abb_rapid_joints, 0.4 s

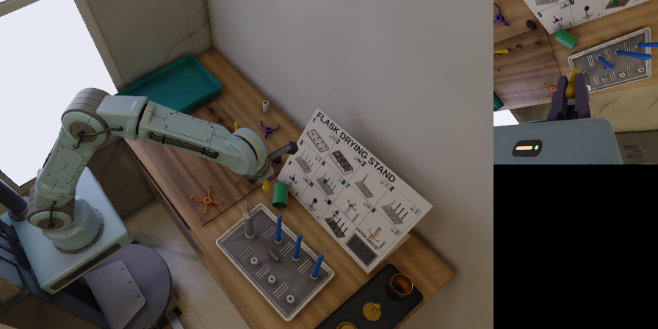R joints 25 31 -22 80 12 68 109, 564 -346 288, 37 -1 -93, -5 -100 -1, 11. Torso joints 513. Base. Camera 246 -743 1145, 29 45 -84, 80 -60 -5
MoveAbsJ [24.6,31.2,-22.5,79.6,12.1,67.7,108.7], vmax, fine, tool0;
g_MoveTo 11.4;
Set_torso [512.8];
Set_base [0.0,0.0,0.0];

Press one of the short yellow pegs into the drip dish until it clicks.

MoveAbsJ [33.3,35.4,-25.1,71.7,12.3,73.6,106.5], vmax, fine, tool0;
g_MoveTo 0.0;
Set_base [0.0,-0.1,0.0];
